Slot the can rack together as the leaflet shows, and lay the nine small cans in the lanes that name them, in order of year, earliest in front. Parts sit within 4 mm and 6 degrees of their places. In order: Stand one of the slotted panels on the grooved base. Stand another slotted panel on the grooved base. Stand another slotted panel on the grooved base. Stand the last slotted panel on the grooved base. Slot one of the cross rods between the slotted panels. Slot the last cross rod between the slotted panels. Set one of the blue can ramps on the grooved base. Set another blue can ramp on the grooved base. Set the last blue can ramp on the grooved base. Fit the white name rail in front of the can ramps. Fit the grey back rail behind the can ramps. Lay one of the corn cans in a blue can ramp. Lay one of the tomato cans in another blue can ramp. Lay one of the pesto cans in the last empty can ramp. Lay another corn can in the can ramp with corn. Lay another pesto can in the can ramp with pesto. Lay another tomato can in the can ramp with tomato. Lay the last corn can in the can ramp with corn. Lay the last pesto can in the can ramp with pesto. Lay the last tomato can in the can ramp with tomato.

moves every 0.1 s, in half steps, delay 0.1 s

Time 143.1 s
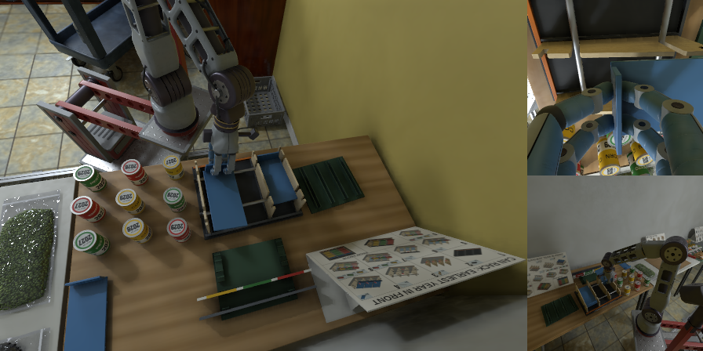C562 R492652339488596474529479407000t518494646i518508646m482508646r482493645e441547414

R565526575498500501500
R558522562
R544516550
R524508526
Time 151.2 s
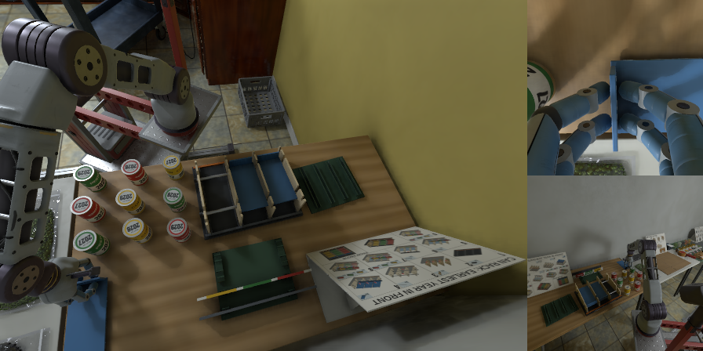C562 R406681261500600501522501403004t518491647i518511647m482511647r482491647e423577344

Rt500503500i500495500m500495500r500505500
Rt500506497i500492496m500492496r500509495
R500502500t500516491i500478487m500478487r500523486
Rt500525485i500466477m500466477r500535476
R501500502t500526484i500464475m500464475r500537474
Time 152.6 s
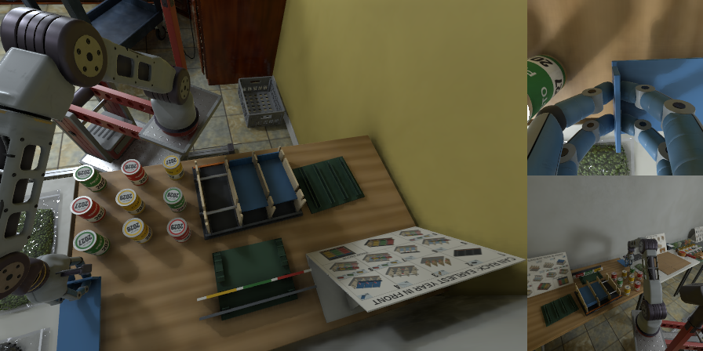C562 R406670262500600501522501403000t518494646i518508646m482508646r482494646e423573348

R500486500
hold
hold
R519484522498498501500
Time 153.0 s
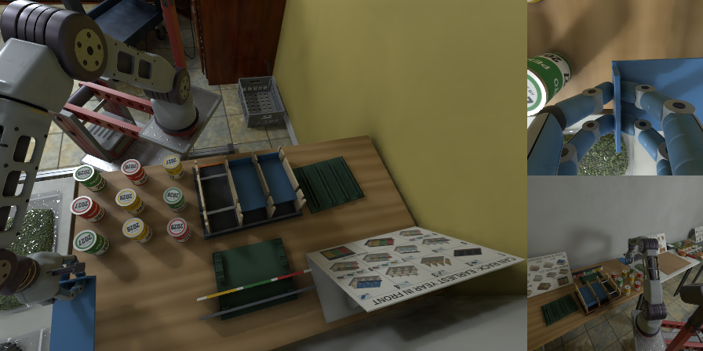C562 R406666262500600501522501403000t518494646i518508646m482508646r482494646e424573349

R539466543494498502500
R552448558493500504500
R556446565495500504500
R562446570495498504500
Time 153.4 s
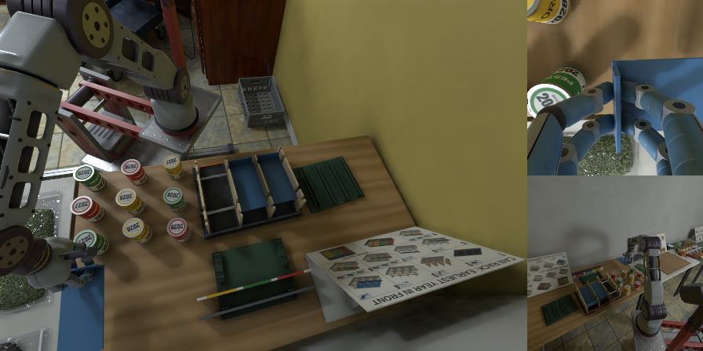C562 R414659271498600497523498403000t518494646i518508646m482508646r482494646e430562363

R566452570495498504500
R569460574495500504500
R570468576495500504500
R570478576495498504500
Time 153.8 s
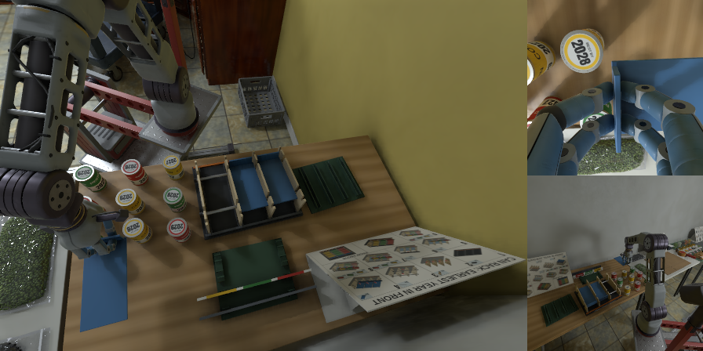C562 R428649287495600493524494403000t518494646i518508646m482508646r482494646e436553382

R569484580495498504500
R568492582495500504500
R568500584494500502500t500524485i500464475m500464475r500535476
R570506584494498502500
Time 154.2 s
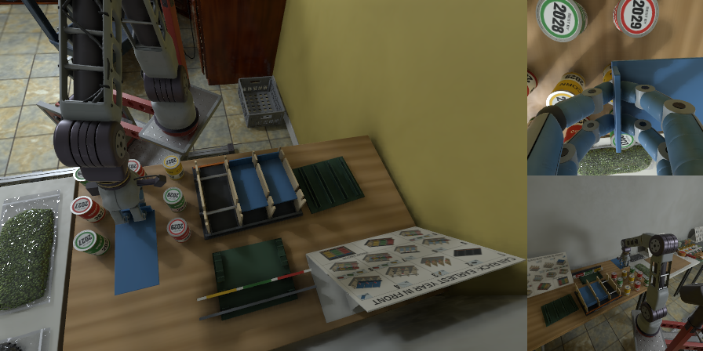C562 R443647304492599488525491404000t518494646i518508646m482508646r482494646e440548401

R570506584495498504500
R570508584495498504500
R572512583494500502500
R572520581494500502500
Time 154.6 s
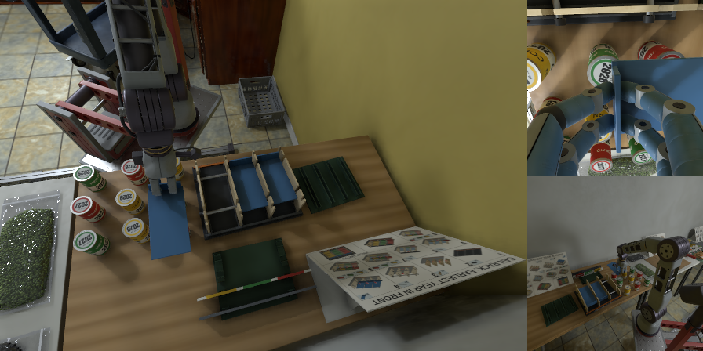C562 R458648323489598484526487404000t518494646i518508646m482508646r482494646e438547416

R570524577495498504500
R570528576495498504500
R569528572494498502500
R560524564496500501500
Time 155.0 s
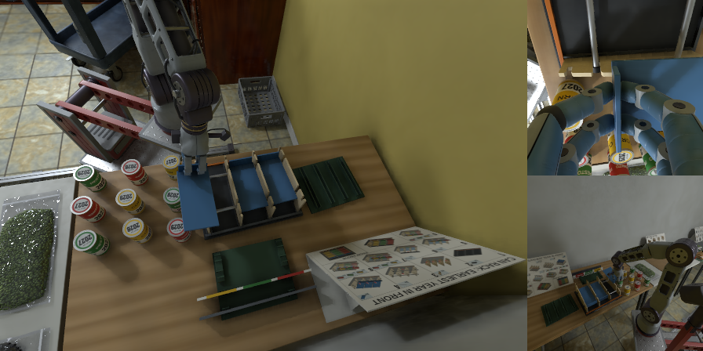C562 R473654339486597479528483405000t518494646i518508646m482508646r482494646e435547421

R546518551498500501500
R527512528
hold
R500500500500500500500
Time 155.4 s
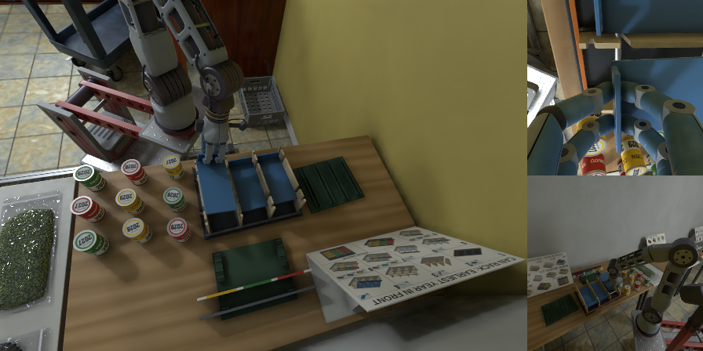C562 R481657348485596477528482406000t518494646i518508646m482508646r482494646e435547420

hold
hold
R498514501499500496500
R494528502496498495500
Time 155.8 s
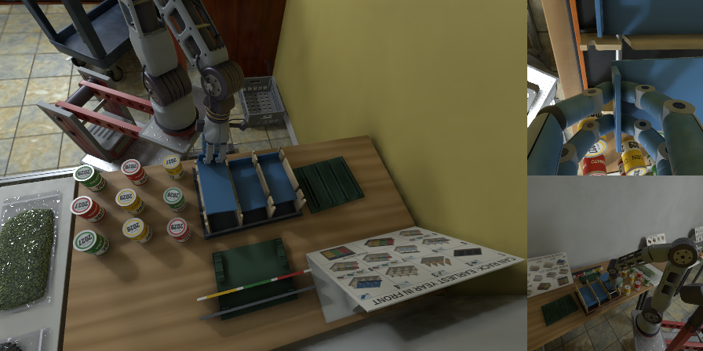C562 R481658348485596477528482406000t518494646i518508646m482508646r482494646e435547420

R496534501
R501530502499500498500
R507518502
R507508504500500494500
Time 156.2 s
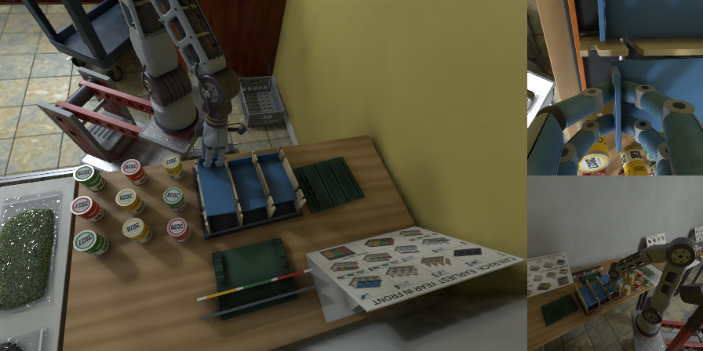C562 R481664348487596476528481406000t518494646i518508646m482508646r482494646e437547418

R502506501502498487500
R496508499505498480500
R493508498507496475500
R491510498505496476500
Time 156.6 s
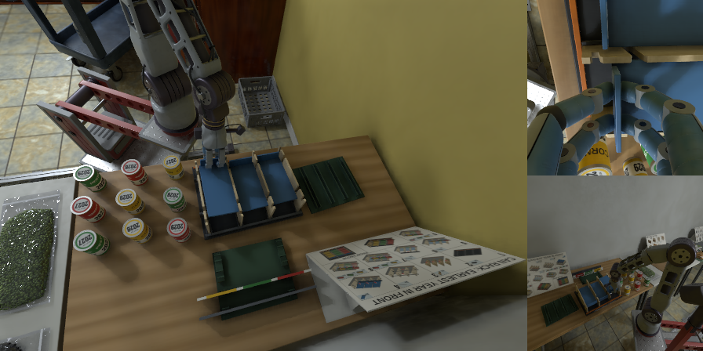C562 R481666349498598479527480406000t518494646i518508646m482508646r482494646e435547421

R493518498502498485500
R493528498
R496530499
R499524502
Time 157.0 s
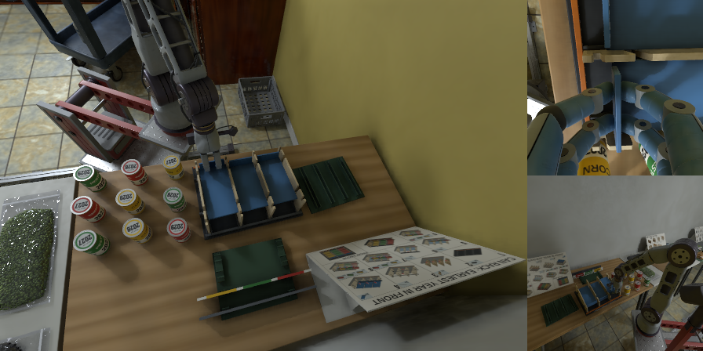C562 R480671348508598481527480406000t518494646i518508646m482508646r482494646e436547419

R500518506
R500512506
R499508502
R500504500
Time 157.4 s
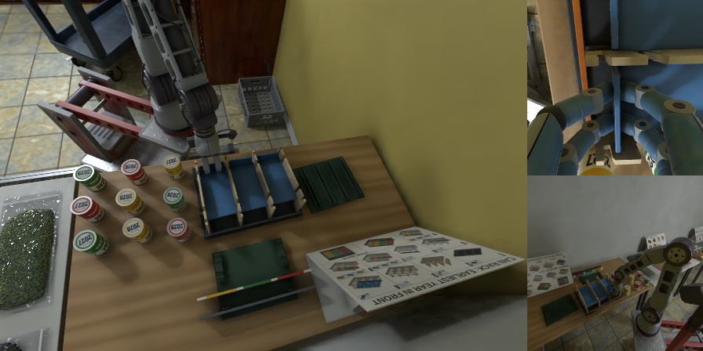C562 R480674349508598481527479406000t518494646i518508646m482508646r482494646e438547417

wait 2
R500500500
hold
Rt500518490i500471483m500471483r500527484
R500502500t500507497i500489496m500489496r500510496
R502502499t500499500i500500501m500500501r500500501
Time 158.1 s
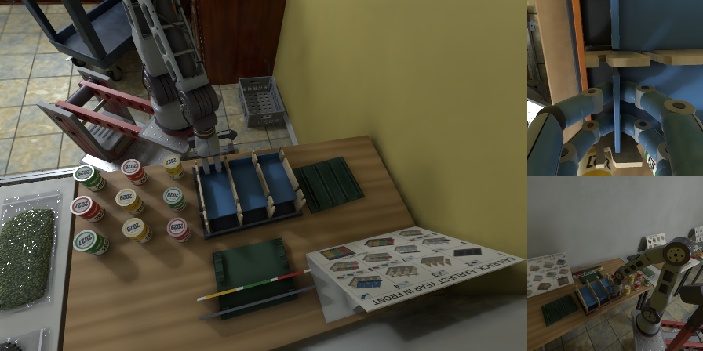C562 R480675349508598481527479406000t518494646i518508646m482508646r482494646e438547417

Ri500501500m500501500r500499500
R500500500t500500499
R500498500t500500499i500500499m500500499r500500499
R500492500t500498499i500502499m500502499r500498499
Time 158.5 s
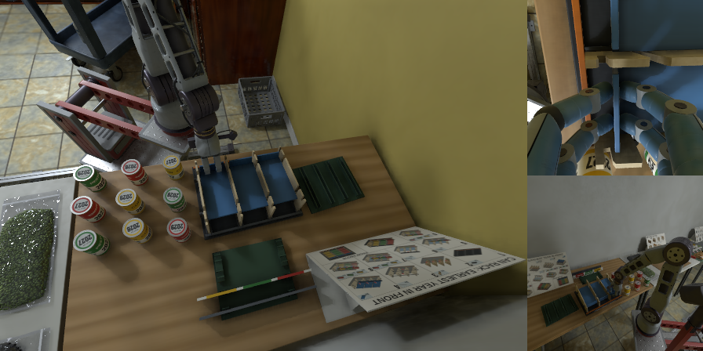C562 R480675349508598481527480406003t518491646i518511647m482511647r482491647e438547417

R499468504t500493500i500507499m500507499r500492499
R499446504t500497501i500503500m500503500r500496500
R510442478502500501500t500496501i500504501m500504501r500495501
R524450447505502503500t500496501i500504501m500504501r500496501
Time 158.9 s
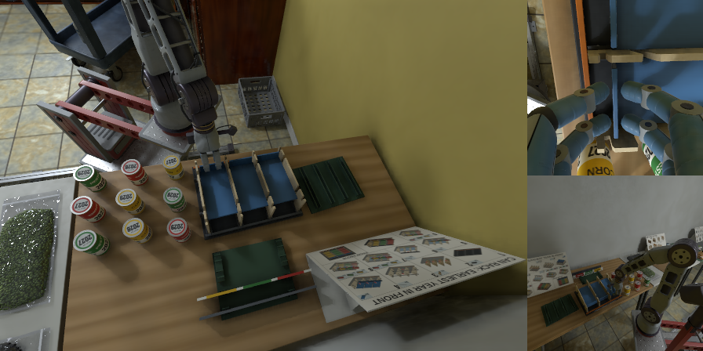C562 R480667349508598481527479406012t518487646i518515646m482515646r482486646e434547422

R535460427507502502500i500503500m500503500r500496500
R541466419t500497500i500502500m500502500
R545470412505500503500
R547468409505502503500
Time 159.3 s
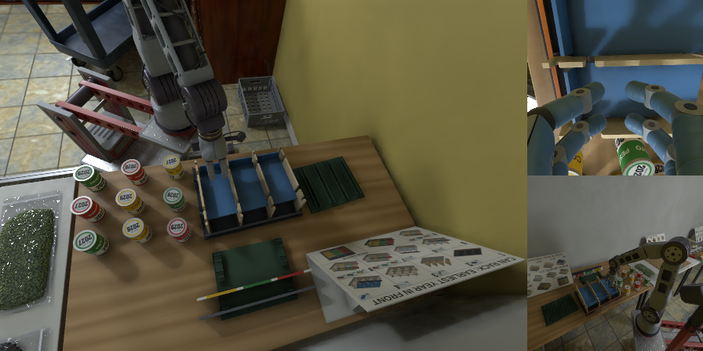C562 R488658334506599485526484405019t518483647i518518646m482518646r482482646e443548409

R544470408504502501500
R542470409504502501500
R545480410505502503500
R547490411505500503500
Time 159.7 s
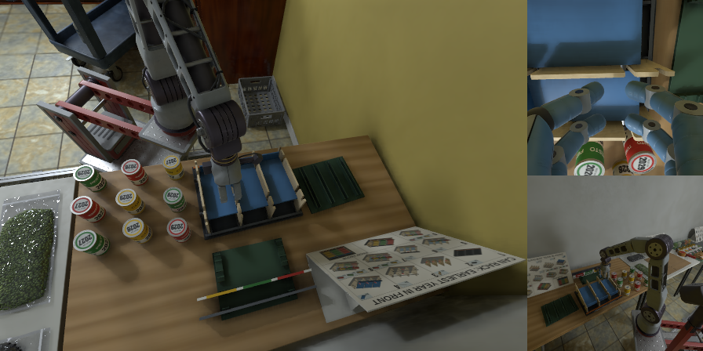C562 R498652314504599489525489404020t518482647i518518646m482518646r482482646e452551392

R547502411504500501500
R547510409504502501500
R547520409504502501500
R545526410504502501500
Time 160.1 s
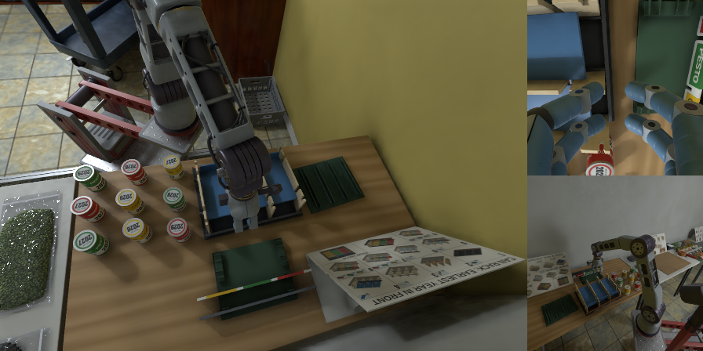C562 R508652295503600494524493403020t518482647i518518646m482518646r482482646e463560373

R543528412504502501500
R541528413504500501500
R541528413504500501500
R540530415505502503500
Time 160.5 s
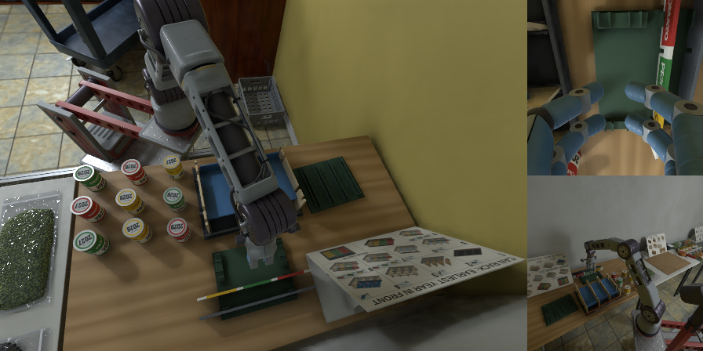C562 R517658276501600498524498403020t518482647i518518646m482518646r482482646e473575354

R536526429
R529518444
R516506468500500500500
R505504488
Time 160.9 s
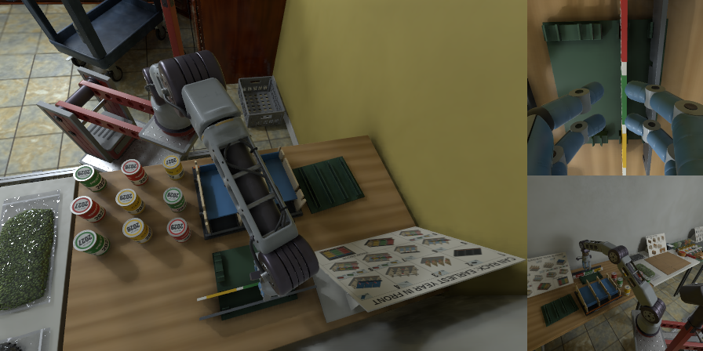C562 R525663262500600500523500403020t518482647i518518646m482518646r482482646e479589343

hold
hold
R491514496
R479532493t500502500i500499500m500499500r500501500
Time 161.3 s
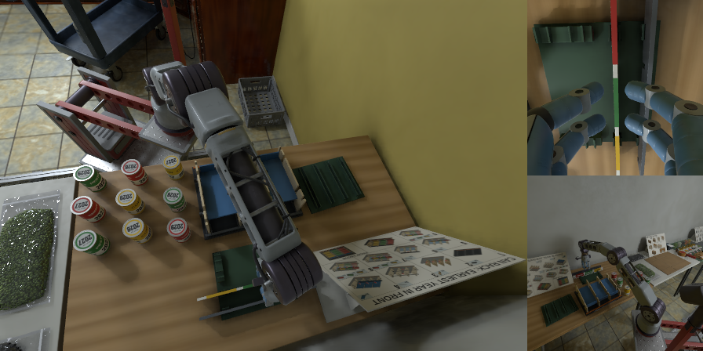C562 R525663261500600500523500403020t518482647i518518646m482518646r482482646e479590343

R473546493t500502499i500497499m500497499r500503499
R474550495t500508497i500489496m500490496r500511496
R482550497t500501500i500499500m500499500r500502500
R491542498t500503499i500495499m500495499r500505499
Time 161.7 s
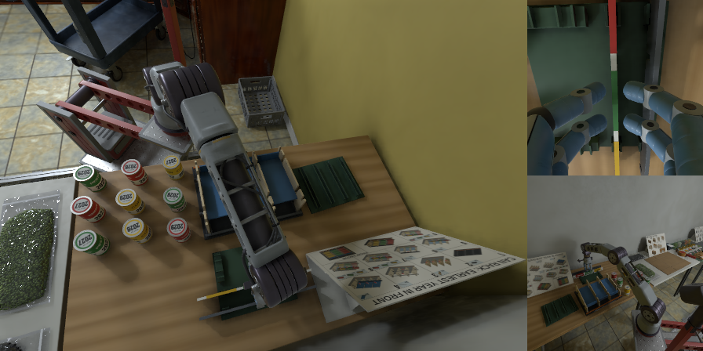C562 R519673260500600501523501403009t518487645i518512644m482512644r482488644e477590341

R498524499t500497501i500504502m500504502r500496502
Rt500498501
hold
Rt500502501i500498501m500498501r500502501
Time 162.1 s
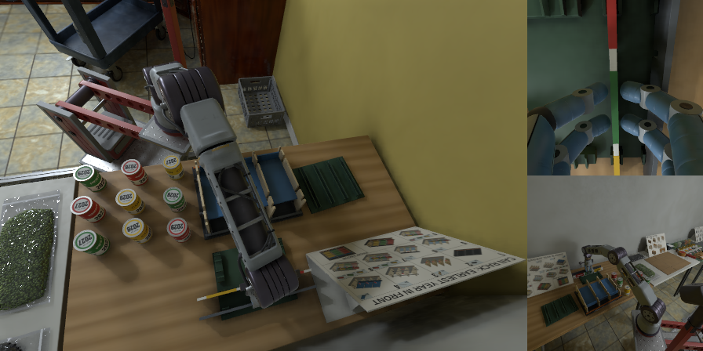C562 R519678259500600501523501403013t518485646i518514646m482515646r482486646e477591340

Rt500504501i500496501r500504501
Rt500505500m500496500
Rt500505500i500494500m500495500r500505500
Rt500506500i500494500m500495500r500506500
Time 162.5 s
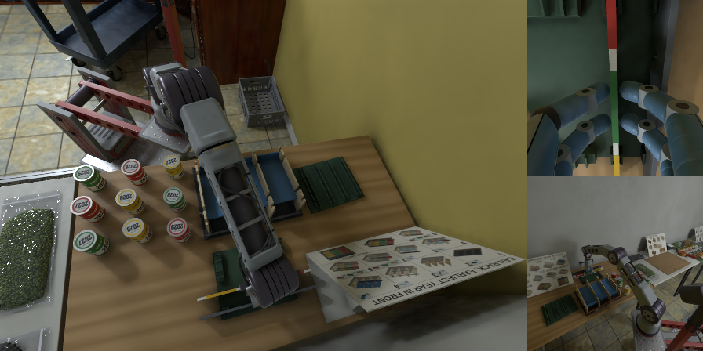C562 R519677259500600500523500403006t518489647i518511647m482512646r482489647e477591341

Rt500505500i500494500m500495500r500506500
R500502500t500505497i500492496m500493497r500508496
Rt500515491i500476486m500478488r500522487
Rt500524485i500464476m500466478r500534477
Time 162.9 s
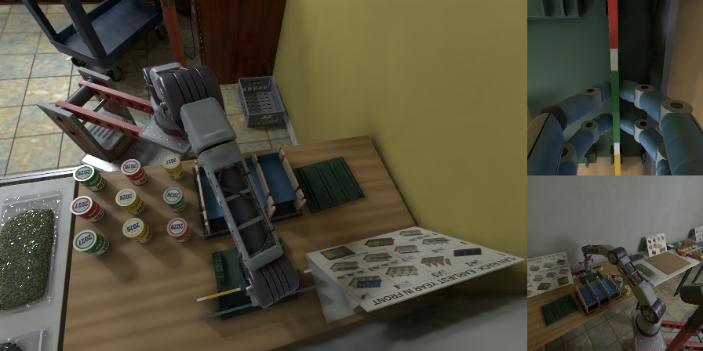C562 R519677259500600500523500403002t518491647i518509648m482509647r482492647e477591341

R498500501t500527483i500462473m500464475r500537474
Rt500526484
Rr500536475
hold
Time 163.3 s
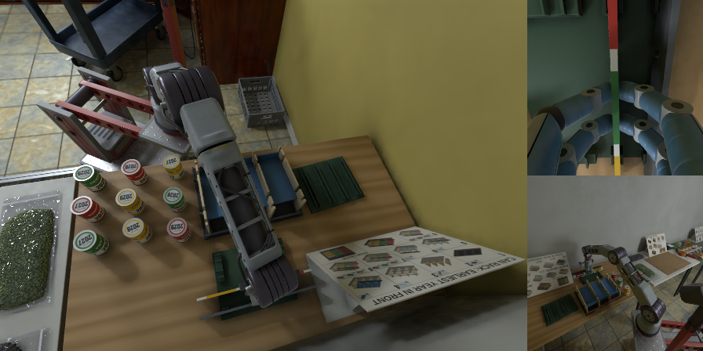C562 R518678260500600500523500403000t518493646i518508646m482508646r482493646e477591341

hold
R500486500
R500464500
R500448500
R500448500
R500462500
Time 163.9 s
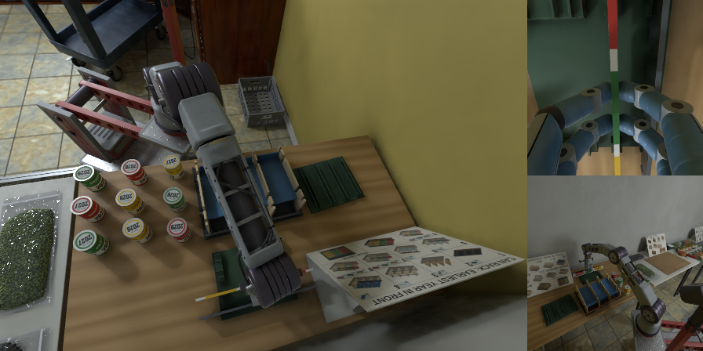C562 R518670260500600500523500403000t518493646i518508646m482508646r482493646e476589342

R500482500
hold
hold
R497480526
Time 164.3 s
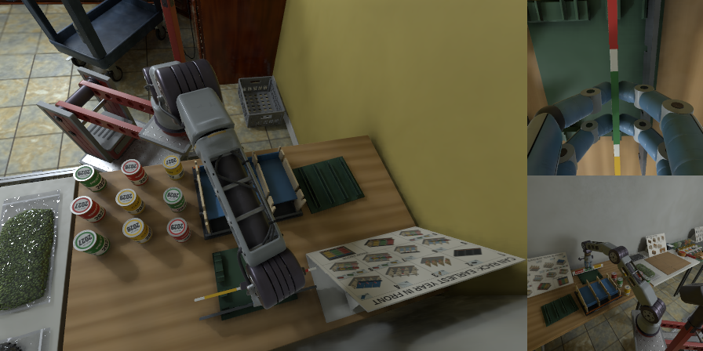C562 R518666259500600500523500403000t518493646i518508646m482508646r482493646e476588342

R493458554500498500500
R488440572
R486442579
R484440588
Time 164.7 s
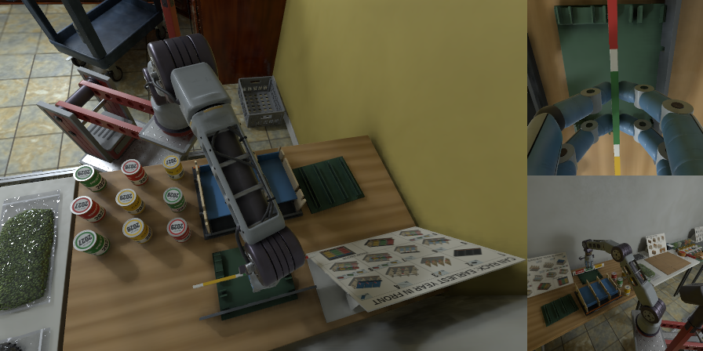C562 R516657271500600500524500403000t518493646i518508646m482508646r482493646e472574355

R486448594
R487456598502498499500
R488468601
R486480604
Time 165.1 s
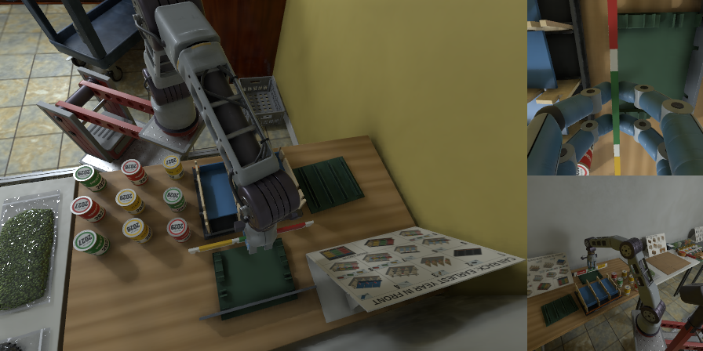C562 R513647292501600500524500403000t518493646i518508646m482508646r482493646e465561373

R485488606
R483494605501498502500
R483500605
R486510604502498499500
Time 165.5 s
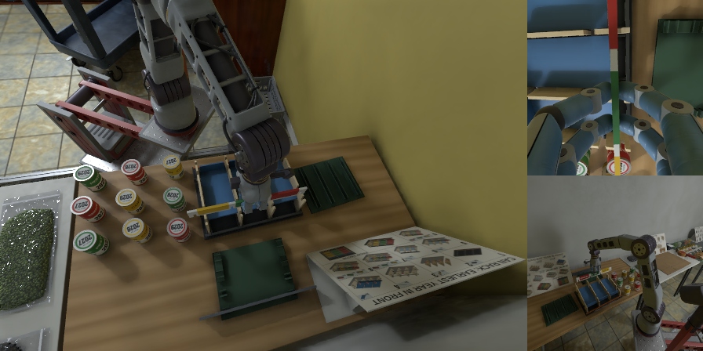C562 R510645315500600500525500403000t518493646i518508646m482508646r482493646e457552390

R488518603
R488526601
R485532600
R483540599
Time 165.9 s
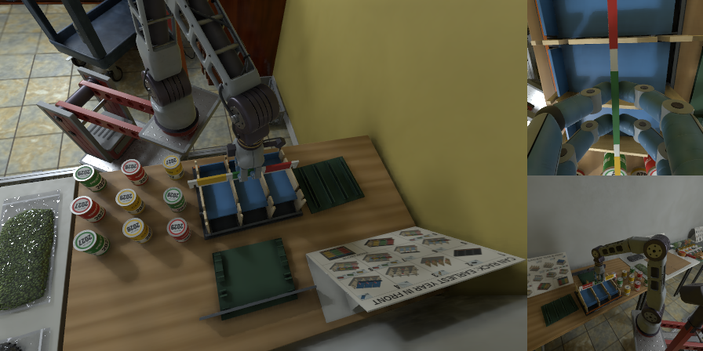C562 R507650337500600500526500403000t518493646i518508646m482508646r482493646e449549404

R482542595502498499500
R486538579
R491532561
R495518535
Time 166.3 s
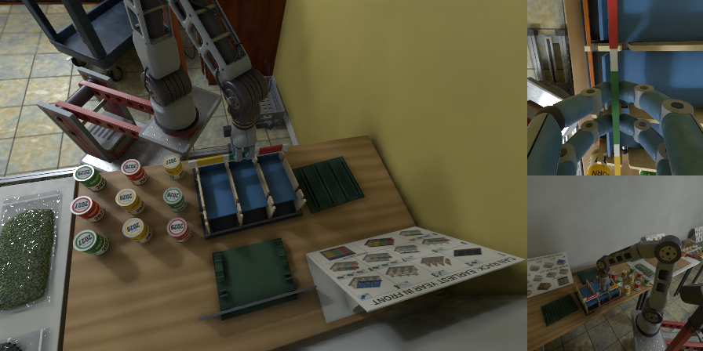C562 R503658356500600500527500404000t518493646i518508646m482508646r482493646e443547412

hold
hold
hold
R498506501498500501500
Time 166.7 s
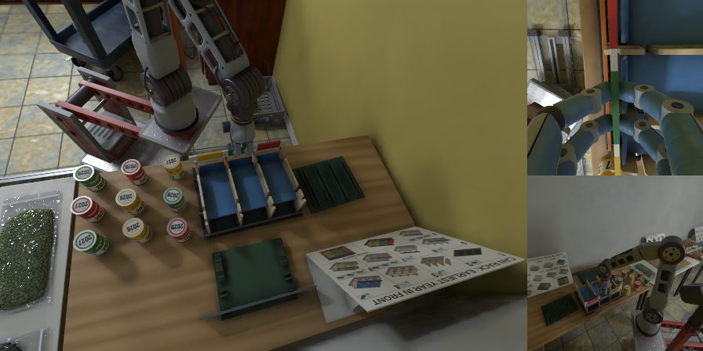C562 R503660358500600501527501404000t518493646i518508646m482508646r482493646e443547412

R499512502
R501516504
R501520502
R501520498
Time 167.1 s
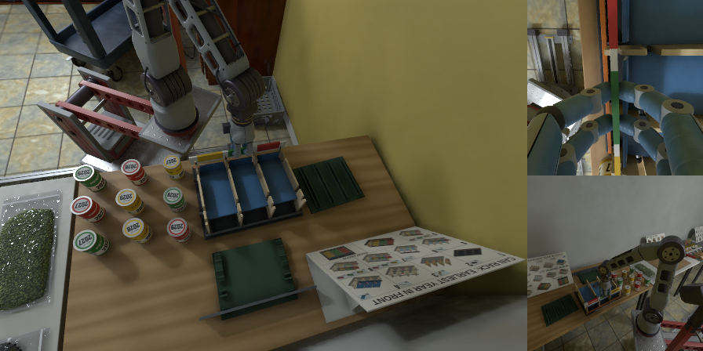C562 R503662359500600500527500404000t518493646i518508646m482508646r482493646e444548411

R500516494
R501518496
R502520499t500520489i500470481m500472483r500528483
R502514499t500507497i500489495m500490495r500510495
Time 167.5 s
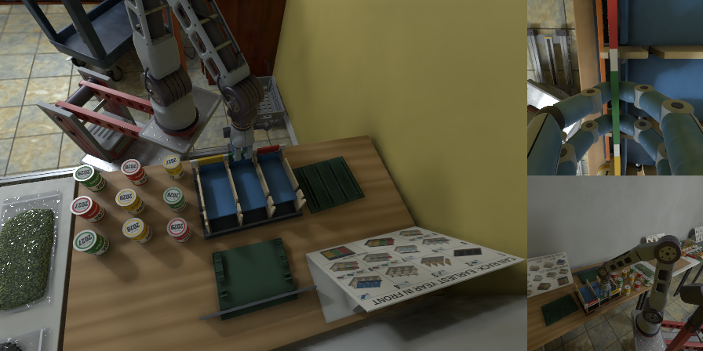C562 R503667358500600500527500404000t518493646i518508646m482508646r482493646e447548409

R500506500t500499500i500500501m500500501r500500501
R498500501i500501500m500501500r500499500
R500498500
R500498500t500500499i500501499m500500499r500500499
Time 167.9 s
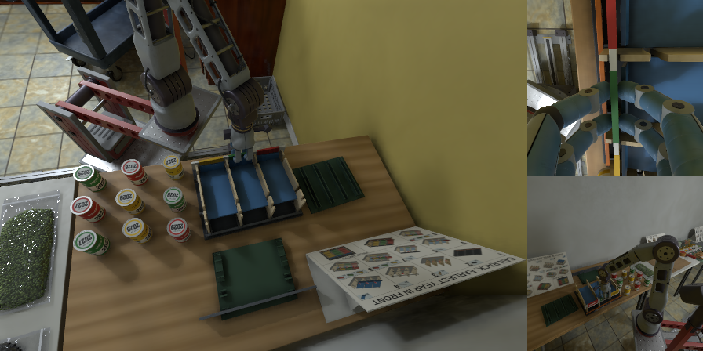C562 R503668358500600500527500404004t518490647i518510647m482510647r482490647e447548409

R500496500t500498499i500502499m500502499r500498499
Rt500493499i500507499m500507499r500493499
Rt500491500i500509500m500509500r500492500
Rt500494501i500506501m500506501
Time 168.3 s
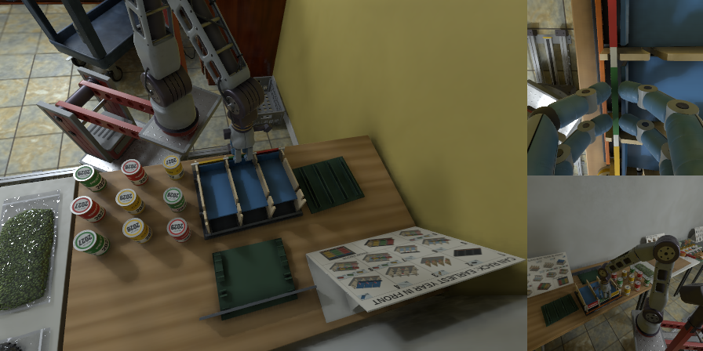C562 R503667358500600500527500404012t518486646i518514646m482514646r482487646e447548409

Rt500498501
R501496498r500499500
R503478489
R505460474
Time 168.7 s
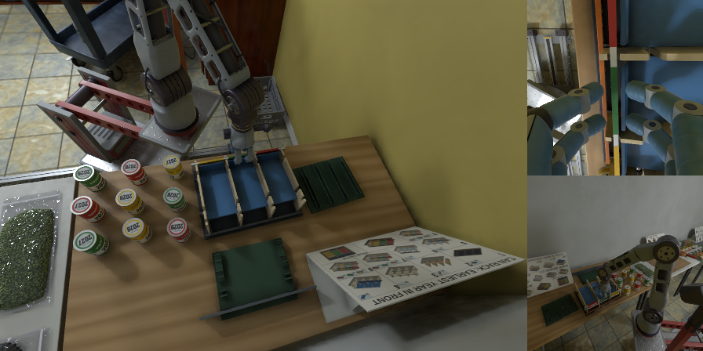C562 R503666358500600500527500404020t518482647i518518647m482518647r482482646e446548409

R511464445500502500500
R517478416
R521486400
R521484400
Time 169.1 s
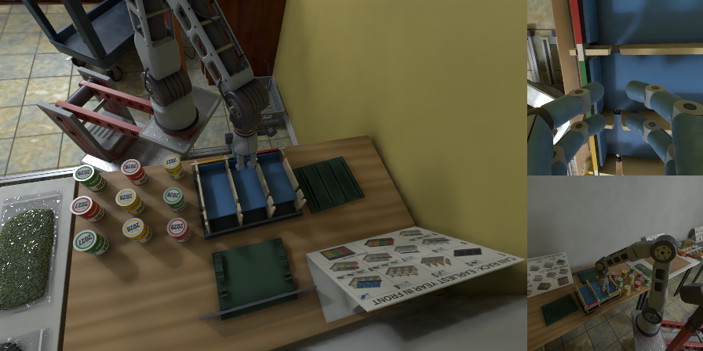C562 R506660344500600500526500403020t518482647i518518647m482518647r482482646e452549402

R521484400
R521484400498502501500
R519486401
R520486403
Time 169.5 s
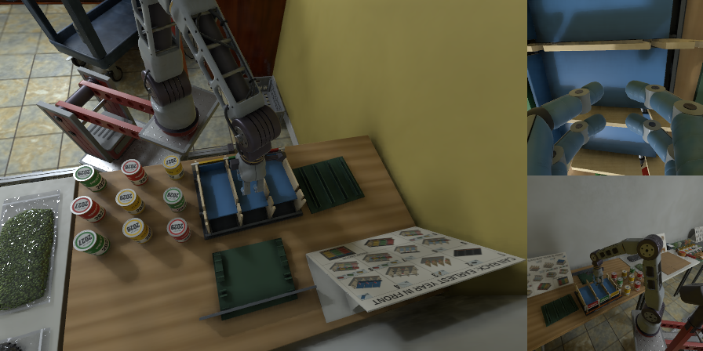C562 R510657325500600500525500403020t518482647i518518647m482518647r482482646e458552391

R521488400
R525490399
R523496400500502500500
R522502402
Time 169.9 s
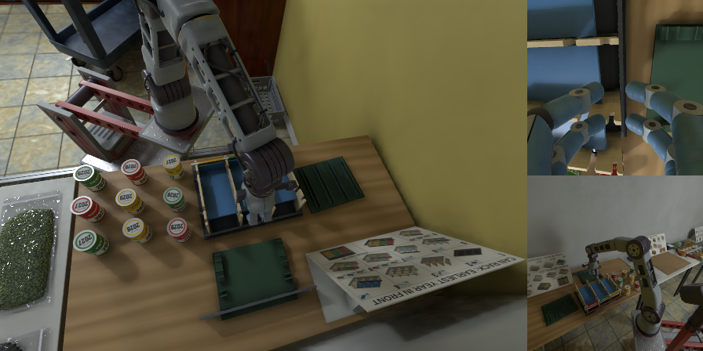C562 R516654301500600500525500403020t518482647i518518647m482518647r482482646e467562373

R520510403
R522514402
R523520402
R524524403498502499500
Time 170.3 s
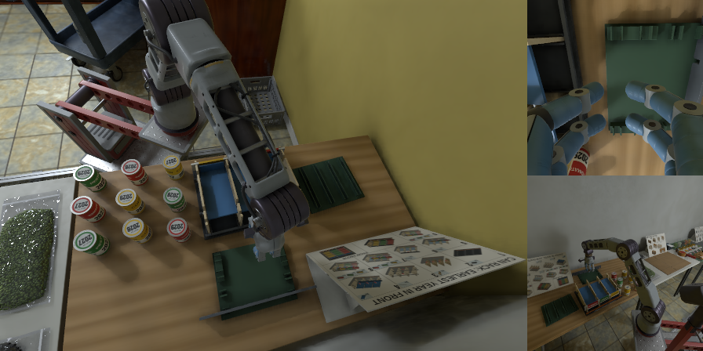C562 R520656279500600501524501403020t518482647i518518647m482518647r482482646e474575356

R523528406
R521526408
R517524422500500500500
R511518438
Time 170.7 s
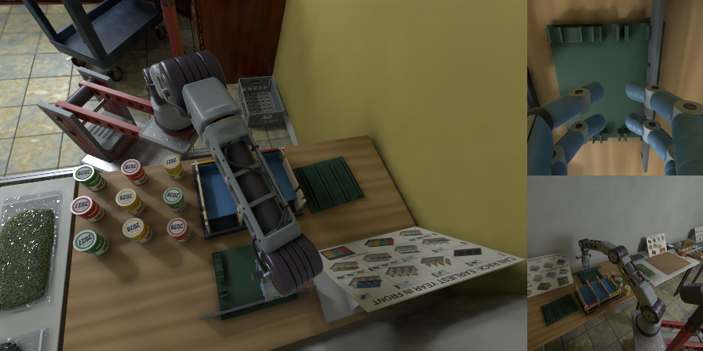C562 R525661259500600501523501403020t518482647i518518647m482518647r482482646e480594340

R505510465
hold
R500498500
hold
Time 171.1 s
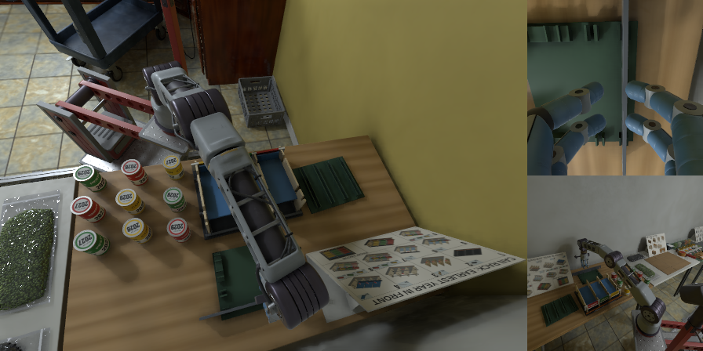C562 R526663253500600501523501403020t518482647i518518647m482518647r482482646e481600336

R499502498
R491514492500502500500
R483532486t500502500i500497499m500498500r500501500
R477546479t500502499i500495498m500497499r500503499
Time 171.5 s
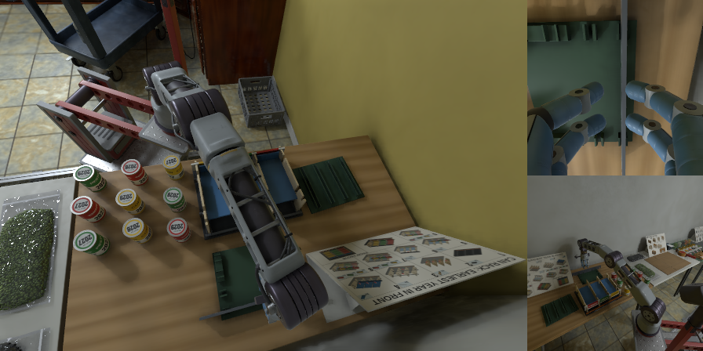C562 R525665252500600501523501403020t518482647i518518647m482518647r482482646e481601335

R477550478t500507497i500488495m500489496r500510496
R485548484t500501500i500499500m500499500r500502500
R492542494t500503500i500496499m500495499r500504499
R498526499t500497502i500505503m500504502r500496503
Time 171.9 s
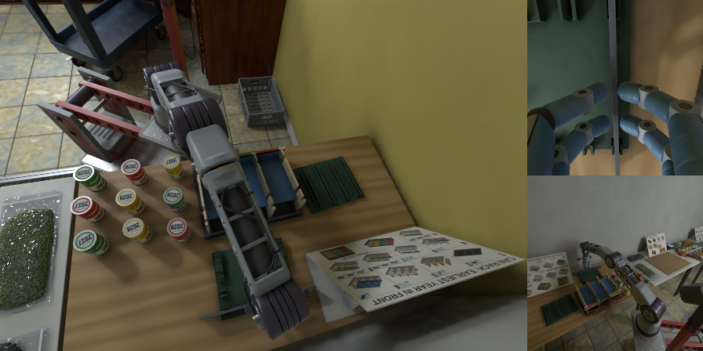C562 R521675248500600501523501403009t518486645i518511645m482513645r482487645e479605332

hold
Rt500498501
Rt500501500i500499500m500500501r500501500
Rt500505500i500495500m500496500r500505500
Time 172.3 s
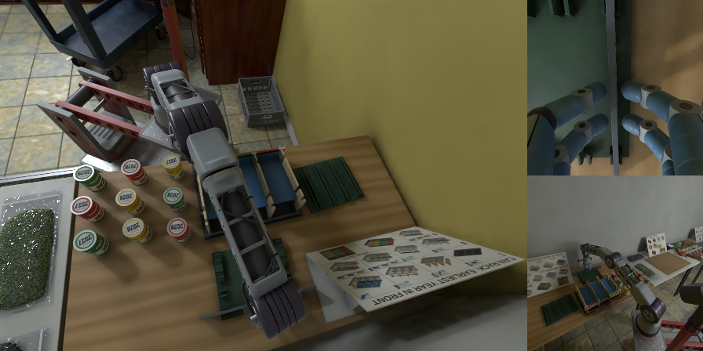C562 R521678248500600501523501403014t518485647i518515647m482515646r482485647e479605332

Rt500505500m500495500r500506500
Rt500505500i500495500m500495500r500506500
Rt500505500i500494500m500495500r500506500
Rt500505500i500499500m500495500r500506500
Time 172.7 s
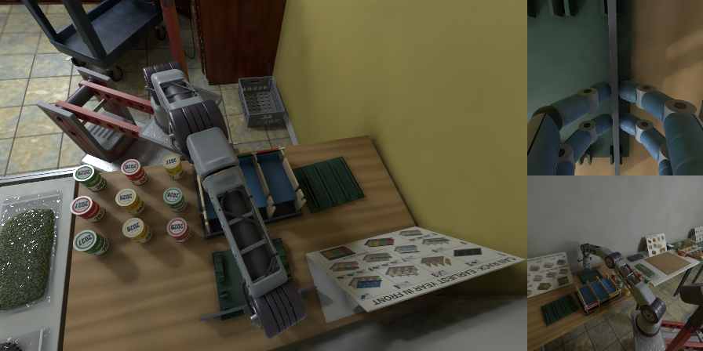C562 R521677248500600501523500403004t518490647i518510647m482510647r482490647e479605332

Rt500505498i500492497m500493497r500508497
R500502500t500515492i500477487m500478488r500523487
Rt500524485i500464476m500466477r500534476
Rt500526484i500462473m500463474r500537473
